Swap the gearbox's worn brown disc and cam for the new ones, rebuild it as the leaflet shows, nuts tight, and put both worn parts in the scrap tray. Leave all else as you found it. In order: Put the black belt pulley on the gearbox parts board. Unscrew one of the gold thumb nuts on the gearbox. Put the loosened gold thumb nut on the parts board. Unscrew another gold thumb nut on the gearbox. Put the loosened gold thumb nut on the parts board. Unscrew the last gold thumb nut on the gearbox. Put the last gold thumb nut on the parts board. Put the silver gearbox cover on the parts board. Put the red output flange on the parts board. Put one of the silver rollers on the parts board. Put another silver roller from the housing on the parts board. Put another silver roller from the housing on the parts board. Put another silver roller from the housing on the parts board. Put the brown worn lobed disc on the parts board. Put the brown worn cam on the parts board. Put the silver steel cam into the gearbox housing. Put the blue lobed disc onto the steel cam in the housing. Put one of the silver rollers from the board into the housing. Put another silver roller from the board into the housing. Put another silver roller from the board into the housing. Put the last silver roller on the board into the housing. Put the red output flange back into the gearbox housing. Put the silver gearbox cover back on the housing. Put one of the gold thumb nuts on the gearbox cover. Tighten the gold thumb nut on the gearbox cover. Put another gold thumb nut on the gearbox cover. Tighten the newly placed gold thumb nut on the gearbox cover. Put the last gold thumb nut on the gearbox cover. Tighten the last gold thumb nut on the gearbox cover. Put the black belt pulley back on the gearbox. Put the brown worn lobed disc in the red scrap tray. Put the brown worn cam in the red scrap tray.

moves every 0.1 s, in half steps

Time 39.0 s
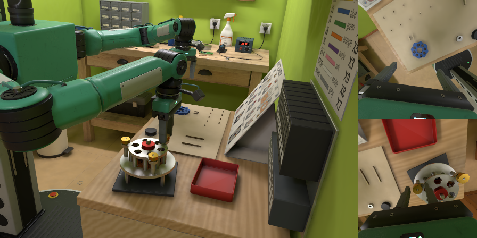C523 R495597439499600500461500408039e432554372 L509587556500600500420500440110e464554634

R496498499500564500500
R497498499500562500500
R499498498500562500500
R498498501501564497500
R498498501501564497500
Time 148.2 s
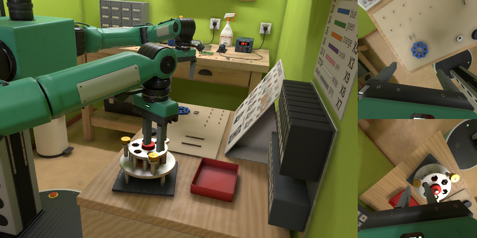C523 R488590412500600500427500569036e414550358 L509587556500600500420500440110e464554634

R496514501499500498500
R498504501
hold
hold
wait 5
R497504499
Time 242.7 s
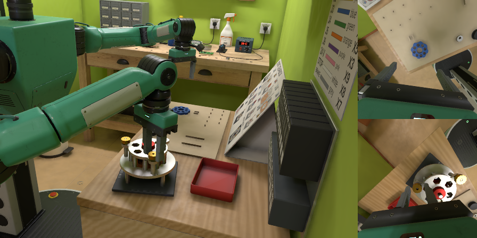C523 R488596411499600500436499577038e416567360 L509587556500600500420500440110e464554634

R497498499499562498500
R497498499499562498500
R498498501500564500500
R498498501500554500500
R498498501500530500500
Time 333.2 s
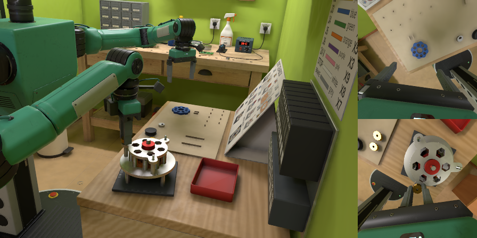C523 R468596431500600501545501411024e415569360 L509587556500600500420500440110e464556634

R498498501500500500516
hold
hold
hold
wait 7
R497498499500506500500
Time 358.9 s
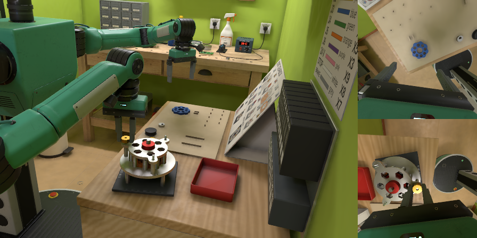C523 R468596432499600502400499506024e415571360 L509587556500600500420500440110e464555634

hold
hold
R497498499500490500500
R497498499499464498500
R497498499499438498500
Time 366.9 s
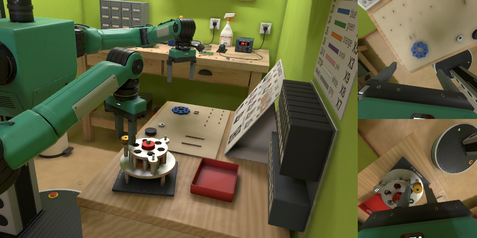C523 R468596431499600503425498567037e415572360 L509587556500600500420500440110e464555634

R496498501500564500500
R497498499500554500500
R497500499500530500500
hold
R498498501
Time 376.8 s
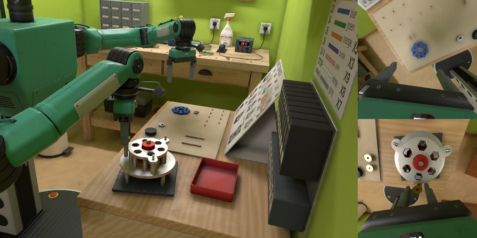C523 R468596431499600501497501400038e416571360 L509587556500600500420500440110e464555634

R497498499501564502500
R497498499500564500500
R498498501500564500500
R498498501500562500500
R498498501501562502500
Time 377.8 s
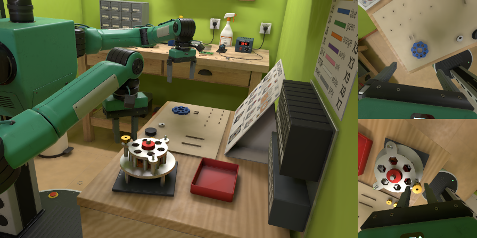C523 R467596432499600502407500463038e415572360 L509587556500600500420500440110e464555634

R498498501501564502500
R498498501500562500500
R498498501498562501500
R500498500498562501500
R500500500500564500500
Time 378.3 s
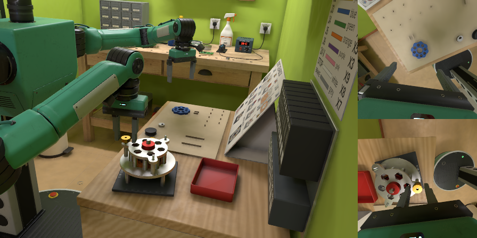C523 R468596432499600502402499520038e415572360 L509587556500600500420500440110e464555634

R497500499500564500500
R497498499501562502500
R498498501501562502500
R498498501500564500500
R497498499500564500500
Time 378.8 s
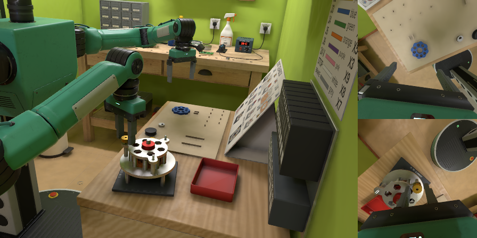C523 R468596432500600503430498571038e415572360 L509587556500600500420500440110e464555634

R497498499500562500500
R498500501500552500500
R498500501500530500500
hold
hold
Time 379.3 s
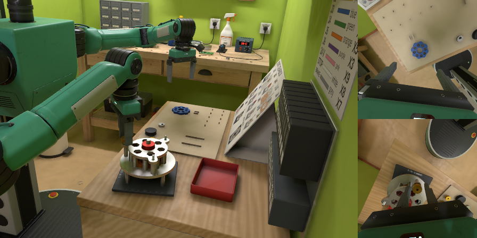C523 R468596432500600503454498589038e415573360 L509587556500600500420500440110e464555634

hold
hold
hold
hold
R498498501500500500496
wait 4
R497498499500500500496
R497498499500500500496
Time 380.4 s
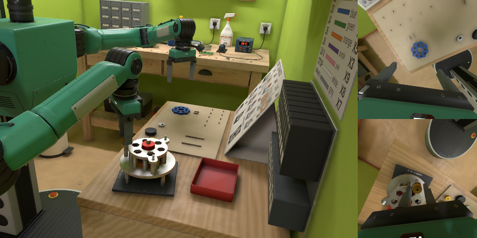C523 R468596432500600503454498589032e415573360 L509587556500600500420500440110e464555634

R500498500500500500496
R500498500500500500496
R498498501500500500496
R496498499500500500496
R496498499500500500496
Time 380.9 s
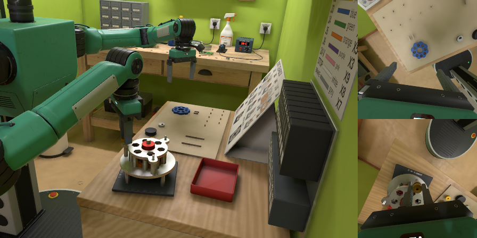C523 R468596432500600503454497589024e415572360 L509587556500600500420500440110e464556634

hold
R497498499500500500496
hold
hold
hold
hold
R498498501
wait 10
R498498501500488500500
R498498501499458498500
R498498501501430497500
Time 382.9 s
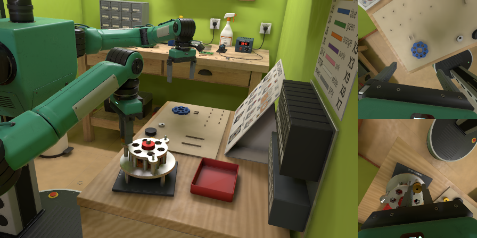C523 R468596432500600503443498582024e415572360 L509587556500600500420500440110e464555634

R498498501501420497500
R498498501499418498500
R496498501499418498500
R496498501501418497500
R497498499502418499500
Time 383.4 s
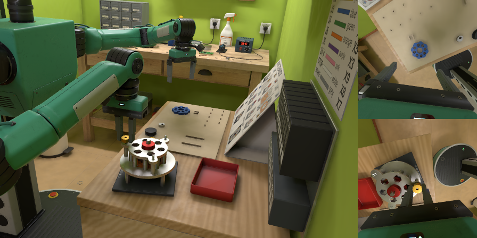C523 R468596432500600503402499521024e415572360 L509587556500600500420500440110e464555634

R497498499500420500505
R497498499499420498500
R496498501499418498500
R496500499499418498500
R497500499500418500500
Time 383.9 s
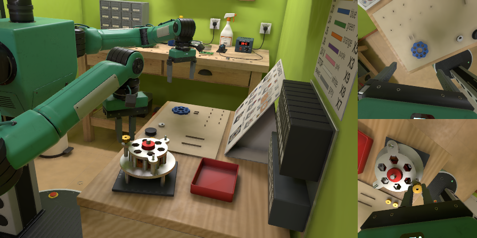C523 R467596432499600502414500449024e416572361 L509587556500600500420500440110e464555634

R497498499500418500500
R497498499499420498500
R497498499501420497500
R497498499502418499500
R497498499500418500500
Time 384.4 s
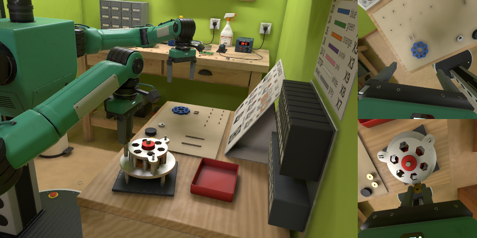C523 R467596431498600501471501404024e416572361 L509587556500600500420500440110e464556634

R497498499499418498500
R498498501499418498500
R497498499499420498500
R499498498499432498500
R497498499500462500500
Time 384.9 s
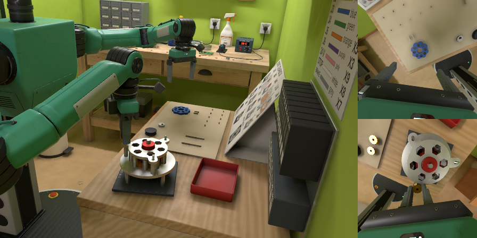C523 R467596431499600500541500409024e416572361 L509587556500600500420500440110e464555634

R498498501500488500500
hold
hold
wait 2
R497496499e499488498
hold
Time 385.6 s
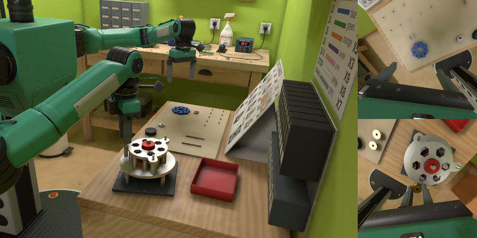C523 R467596431499600500546500411024e416571360 L509587556500600500420500440110e464555634

R498496501e499486496
R498498501
Re501486497
R497496499
R497494499e499486498
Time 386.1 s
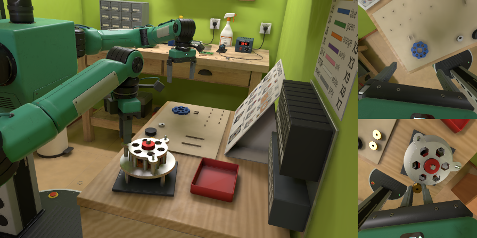C523 R467596431499600500546500411024e415568359 L509587556499600500420500440110e464556634

R498494501
R498496501e499486498
hold
Re499488498
hold
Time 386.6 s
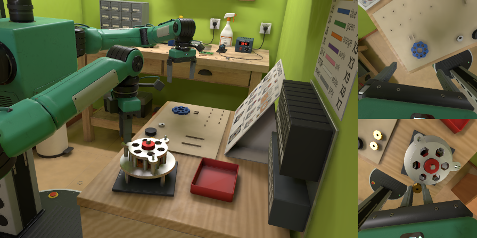C523 R467595431499600500546500411024e415564359 L509587556500600500420500440110e464555634

hold
hold
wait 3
R498480501500500500504e502478499
R499462503e504454499
R501450515499506498500e511436503
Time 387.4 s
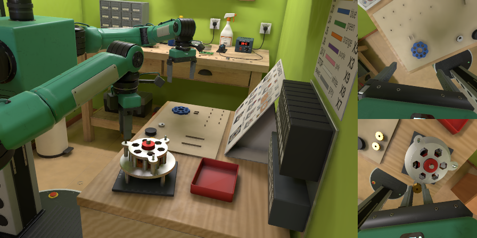C523 R468591431499600500546500411023e415559359 L509587556500600500420500440110e464554634

R502454531499514498500e523446513
R505468551500522500500 Le505506496
R508488567502528499500e550470536
R508500575502532499500e549460540 Le503508497
R508496575501532497500
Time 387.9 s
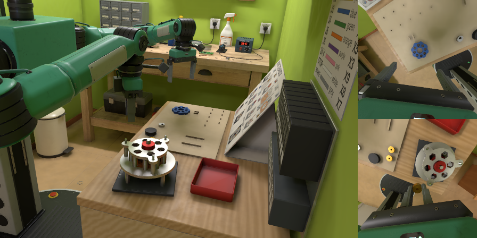C523 R470585445500600500526500403023e425547366 L509587556500600500420500440110e464554634

R506504574500532500500
R510500575500532500500
R510504573500534500500e552488554
R509508571502532499500
R506526563502526499500
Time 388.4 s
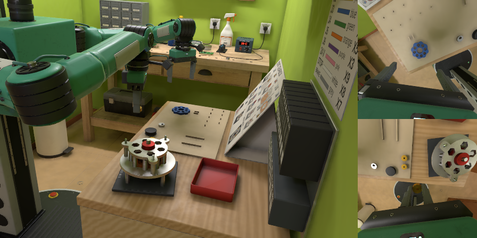C523 R472586463500600499499499400023e439544379 L509587556499600500420500440110e464555634

R505546553502522499500
R504560545500518500500
R502568537500516500500
R502574531501514497500
R501576523501510497500
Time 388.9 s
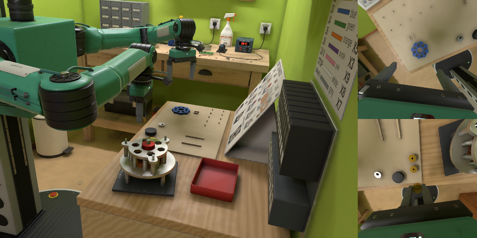C523 R474603477500600500480500402023e446552388 L509587556499600500420500440110e464555634

R499568511500506500500
R499558503
R498542501
R498528501
R497514499
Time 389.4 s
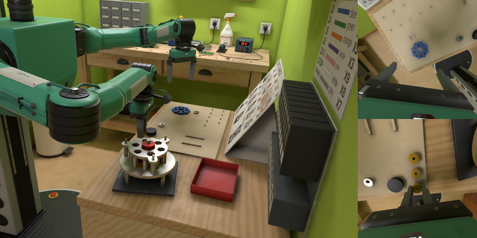C523 R474617479500600500477500403023e447560390 L509587556500600500420500440110e464555634

hold
hold
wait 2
R499502498
R497504499
R498506501
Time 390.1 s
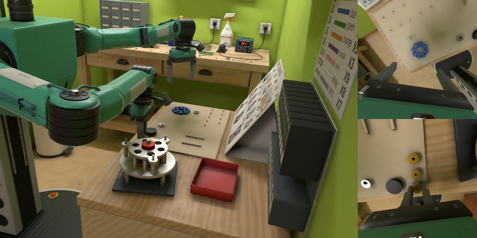C523 R474618479500600500477500403023e447561390 L509587556500600500420500440110e464555634

R498506501
R498506501
R497504499
R497504499
R497506499
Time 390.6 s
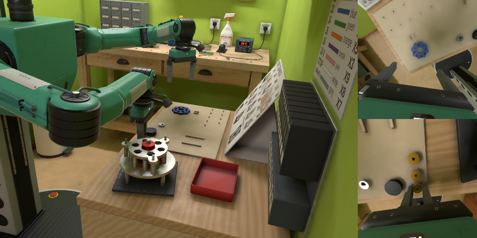C523 R474620479500600500477500403023e447562390 L509587556500600500420500440110e464555634

R497506499
R497498499
hold
hold
hold
hold
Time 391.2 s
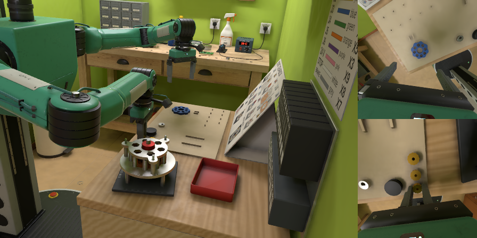C523 R474620479500600500477500403023e447562390 L509587556500600500420500440110e464555634

hold
R497498499500500500514
R497498499500500500511
hold
hold
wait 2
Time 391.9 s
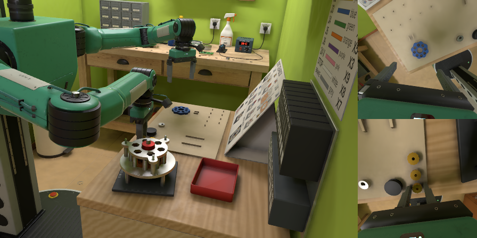C523 R474620479499600500477500403034e447562390 L509587556500600500420500440110e464555634

R498482501
R499462498
R499438496501500497500
R499426492501502497514
R502422480500512500500
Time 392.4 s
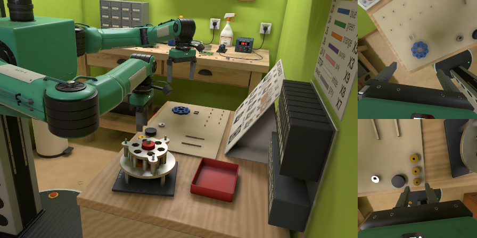C523 R475607478501600500476500403048e447556389 L509587556500600500420500440110e464555634

R504426469500522500523
R506430460500530500500
R504434456500532500516
R506440454500532500500
R507446451500532500505
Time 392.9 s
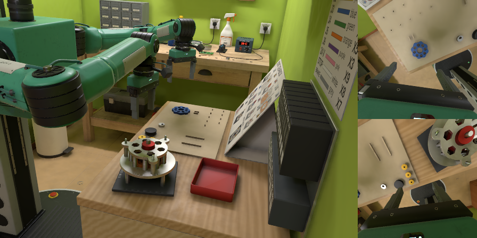C523 R476591468501600500453501412080e442547383 L509587556500600500420500440110e464555634

R508462447501532502500
R507478445500532500505
R508490442500534500500
R509496440500534500505
R509500440500532500500
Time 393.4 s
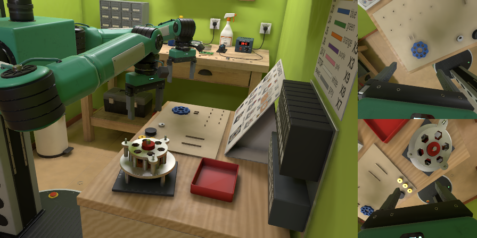C523 R479585452500600501426501432095e434545374 L509587556500600500420500440110e464555634

R508500441500532500505e468498468
R509500440500532500500
R509500440500532500505
R508500441500532500500
R508498441500532500505
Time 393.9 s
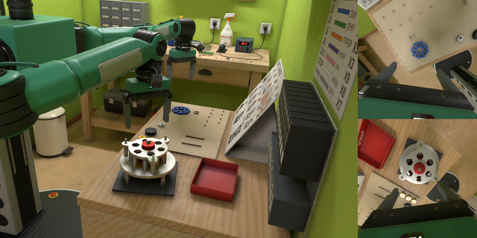C523 R482586437500600501410500457110e425545366 L509587556499600500420500440110e464554634

R506502443500532500500
R507510451498530501500
R506528466497520499500
R502542480
R499540492
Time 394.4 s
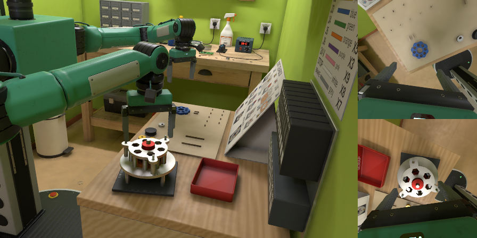C523 R484591427500600500404500474110e419548361 L509587556500600500420500440110e464554634

R499526498
R496514501
R496504501
hold
hold
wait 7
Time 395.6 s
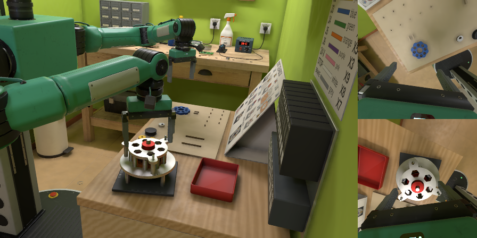C523 R484595427500600500404500473110e419550361 L509587556500600500420500440110e464554634

R498502501
R498504501
R497506499
R496506499
R496508499
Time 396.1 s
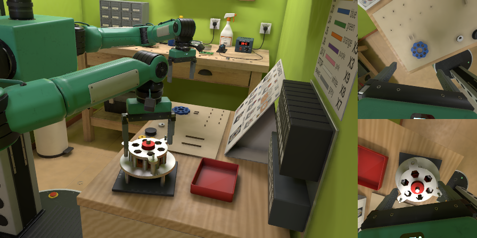C523 R484597427501600500404500473110e419551361 L509587556500600500420500440110e464554634

R498508501
R497508499
R497506499
R496506499
R496508499
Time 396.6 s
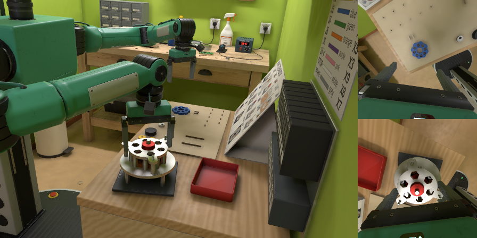C523 R483599427500600500404500473110e419552361 L509587556500600500420500440110e464554634

R497508499
R500506500
R500504500
hold
hold
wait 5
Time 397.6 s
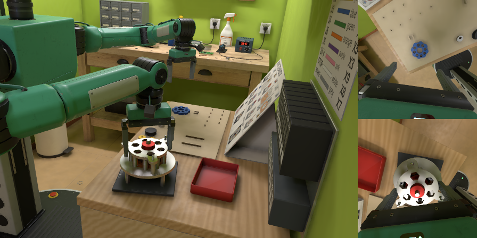C523 R484601427500600500404500473110e418552361 L509587556500600500420500440110e464554634

hold
R498498501500500500494
hold
R498498501500500500494
hold
R497498499502500499494
hold
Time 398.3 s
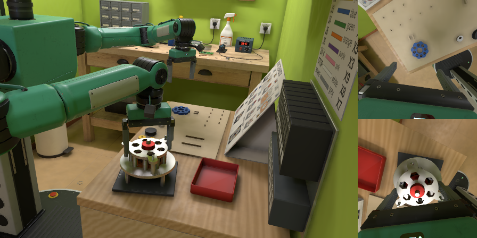C523 R484601427500600500404500473107e418552361 L509587556500600500420500440110e464554634

R497498499500500500500
hold
R498498501
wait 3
R496498501
hold
R498498501
hold
hold
R498494501
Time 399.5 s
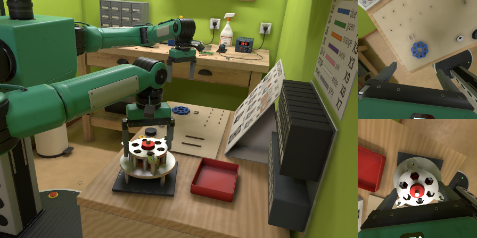C523 R483601427500600500404500473107e418552361 L509587556500600500420500440110e464554634

R498490501
R498488501
R498488501
R498488501
R498486501
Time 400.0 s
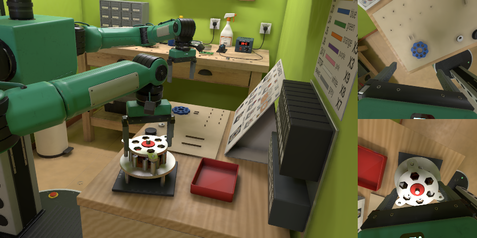C523 R484598427500600500404500473107e419552361 L509587556500600500420500440110e464554634

R497486499
R497486499
R497488499
R498488501
R498488501
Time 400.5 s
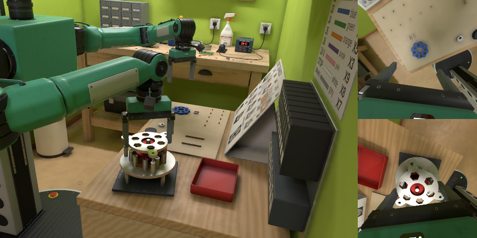C523 R483596427500600500404500473107e419550361 L509587556500600500420500440110e464554634

R498486501
hold
hold
hold
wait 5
R498480501
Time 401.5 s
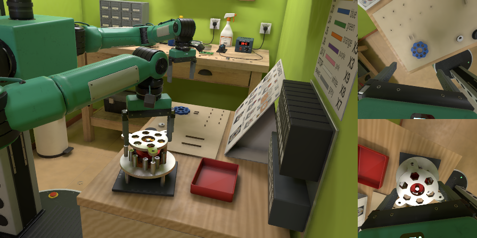C523 R483594427500600500404500473107e419550361 L509587556500600500420500440110e464554634

R499462503
R510450518500496500500
R522452535500490500500
R535468554500486500500
R542488564500482500500
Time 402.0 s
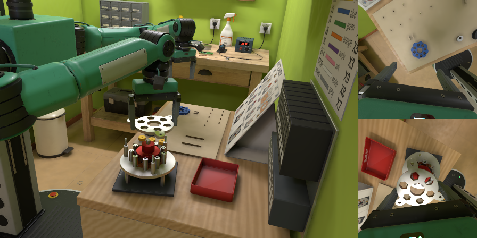C523 R488585434500600500405500467107e426546366 L509587556500600500420500440110e464554634

R546498569500482500500
R544500570500482500500e560492560
R544500570499480498500
R544498570501480497500
R546500569502482499500
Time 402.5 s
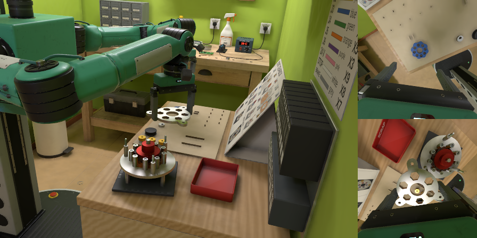C523 R501585453500600500413500451107e441544382 L509587556499600500420500440110e464554634

R546500567500482500500
R546502567499480498500
R544508568499480498500
R540526563499482498500
R535544556501484497500
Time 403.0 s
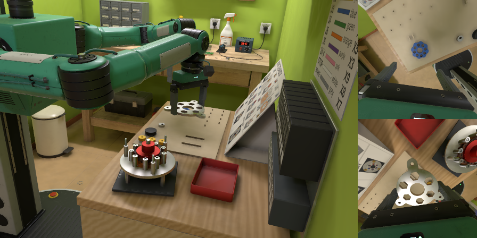C523 R513588471499600500422499437107e453545401 L509587556500600500420500440110e464554634

R530556547502486499500
R524562540500486500500
R516572530499490498500
R508574518501494497500
R503570508
